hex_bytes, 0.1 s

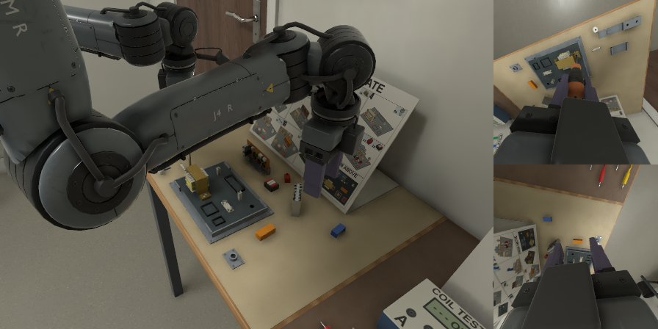R 126 397 451, 0 100 0, -61 0 -79, 52. L -135 430 693, 0 100 0, -4 0 100, 29. Base. Camera 630, 0 63 78, 100 0 0

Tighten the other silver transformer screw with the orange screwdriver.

8008008008008008007338017FF7ED8007FF891FFF800800800
